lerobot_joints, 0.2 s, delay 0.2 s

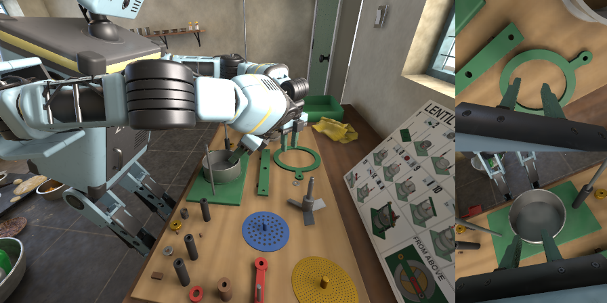R joints 122 9 -115 71 -40 87 60, 444 -26 917, -61 11 -78, 18 98 0, 36. L joints 108 17 -93 63 -93 83 -4, 618 127 867, 0 0 -100, 76 65 0, 38. Torso joints 422. Base. Camera 555 -554 1265, -21 83 -52, 98 20 -9
{"right_j1.pos": 121.6, "right_j2.pos": 9.2, "right_j3.pos": -115.5, "right_j4.pos": 71.1, "right_j5.pos": -39.9, "right_j6.pos": 86.7, "right_j7.pos": 60.2, "right_grip.pos": 33, "left_j1.pos": 108.5, "left_j2.pos": 17.5, "left_j3.pos": -93.3, "left_j4.pos": 62.7, "left_j5.pos": -93.1, "left_j6.pos": 82.5, "left_j7.pos": -4.2, "left_grip.pos": 34, "t1.pos": 422.3, "forward.pos": 0.0, "left.pos": 0.0, "turn_left.pos": 0.0}

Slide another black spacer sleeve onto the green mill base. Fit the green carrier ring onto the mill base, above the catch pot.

{"right_j1.pos": 124.2, "right_j2.pos": 21.9, "right_j3.pos": -118.1, "right_j4.pos": 82.0, "right_j5.pos": -42.8, "right_j6.pos": 86.2, "right_j7.pos": 57.2, "right_grip.pos": 33, "left_j1.pos": 107.7, "left_j2.pos": 13.2, "left_j3.pos": -95.9, "left_j4.pos": 65.7, "left_j5.pos": -93.4, "left_j6.pos": 80.2, "left_j7.pos": 3.4, "left_grip.pos": 34, "t1.pos": 421.1, "forward.pos": -0.2, "left.pos": -0.1, "turn_left.pos": 0.0}
